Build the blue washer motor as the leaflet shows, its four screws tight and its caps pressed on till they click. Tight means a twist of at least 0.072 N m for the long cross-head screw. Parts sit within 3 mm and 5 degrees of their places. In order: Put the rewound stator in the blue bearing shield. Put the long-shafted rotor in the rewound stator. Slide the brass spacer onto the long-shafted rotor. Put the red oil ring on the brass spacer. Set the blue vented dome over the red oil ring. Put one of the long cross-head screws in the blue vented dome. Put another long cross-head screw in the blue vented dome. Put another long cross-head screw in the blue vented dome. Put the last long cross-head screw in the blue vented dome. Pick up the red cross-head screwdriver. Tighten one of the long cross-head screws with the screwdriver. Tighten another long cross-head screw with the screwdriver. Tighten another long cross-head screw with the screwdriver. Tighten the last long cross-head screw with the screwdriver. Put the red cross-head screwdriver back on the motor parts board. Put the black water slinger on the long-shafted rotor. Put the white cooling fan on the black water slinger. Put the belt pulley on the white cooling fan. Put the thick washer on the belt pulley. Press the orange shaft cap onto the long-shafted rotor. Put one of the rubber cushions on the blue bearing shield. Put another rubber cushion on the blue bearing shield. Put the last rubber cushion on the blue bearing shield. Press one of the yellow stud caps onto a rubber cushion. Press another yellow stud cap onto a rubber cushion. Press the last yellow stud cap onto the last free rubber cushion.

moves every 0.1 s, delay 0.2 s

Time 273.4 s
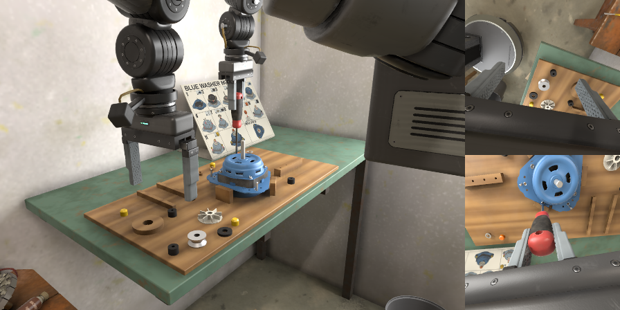C518 R500545496498600501459500409031e558458514 L469557381500600500416500554110e453466327

R501499500500437500500
R500499500500436500500
R500500500500437500500e500489494
R500500500500437500500
R500499500500436500500e499495496
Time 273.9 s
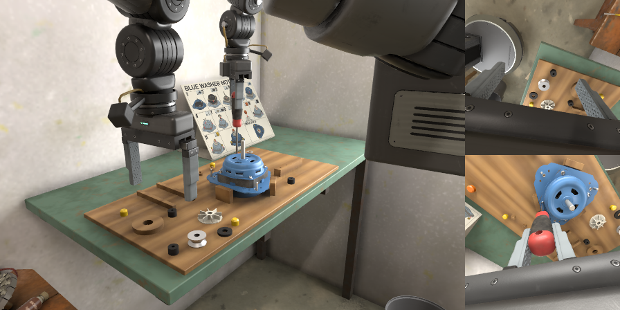C518 R500545496498600499553500415031e558453511 L469557381500600500416500554110e453466327

R500499499501436500500
R501500500501436500500e498500498
R501500500500436500500
R501500500500436500500e498501499
R500499500500436500500
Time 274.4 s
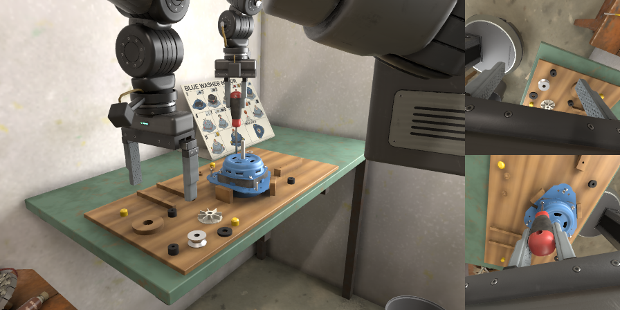C518 R501545496500600499600500509031e557451509 L469557381500600500416500554110e453466327

R500499500500436500500e498502499
R500499500500435500500
R500500500500436500500e498501499
R500500500500436500500e498501499
R500500500500437500500e499501500
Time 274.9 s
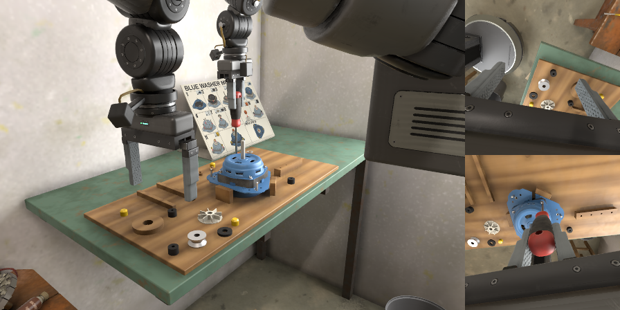C518 R501545496502600499534500594031e556451508 L469557381500600500416500554110e453466327

R501500501500436500500e500499499
R501499501500436500500e500498499
R500499500500437500500e500499500
R500500500500441500500e500500500
R500503500500461500500
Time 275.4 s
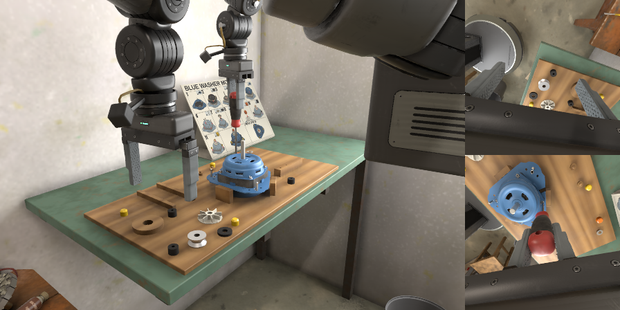C518 R501545496501600501423500564031e556451508 L469557381500600500416500554110e453466327

R500504500500488500500
R500503500500522500500
R500503500500548500500
R500502500500561500500
R500502500500564501500e500511507
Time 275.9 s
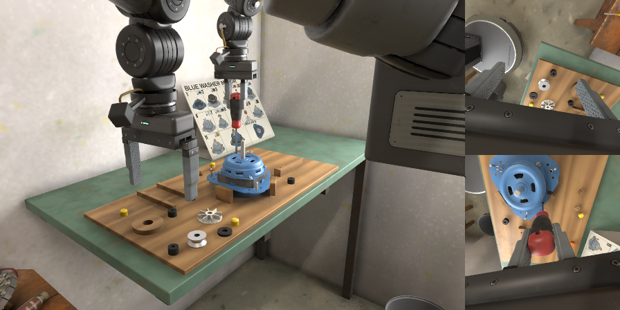C518 R501546496502600502415500553031e556453509 L469557381500600500416500554110e453466327

R500502500500564501500
R500502500500564501500
R500502501500565500500e502510507
R500502501500565500500e502503503
R500502501500565500500
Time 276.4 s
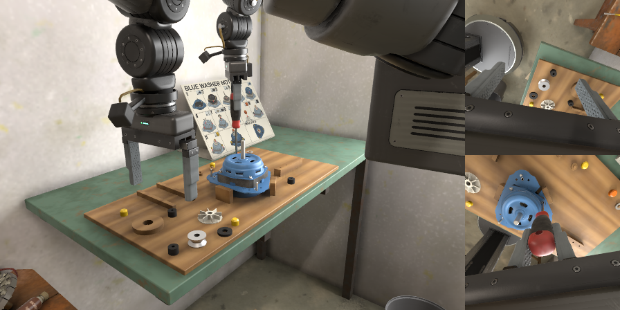C518 R501546496502600500509500600031e556458512 L469557381500600500416500554110e453466327

R500502500501564500500e502501502
R500502501500566500500e502501502
R500502501500565500500e502499501
R500502501500565500500e501501502
R500502500500564500500e500502502
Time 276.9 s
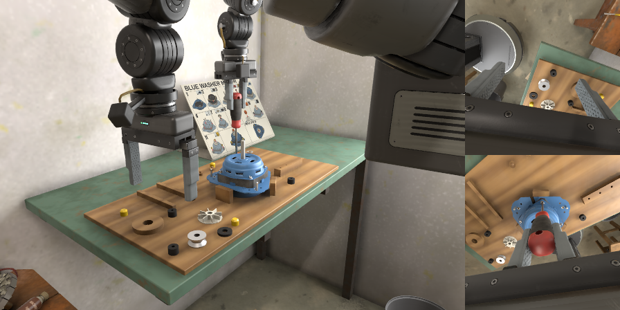C518 R501546496500600498597501524031e558459514 L469557381500600500416500554110e453467327

R500502500500565499500e500502501
R500502501500565499500e500503501
R500502501500565500500e500499499
R501502500500565500500
R501502500500565500500e499499499
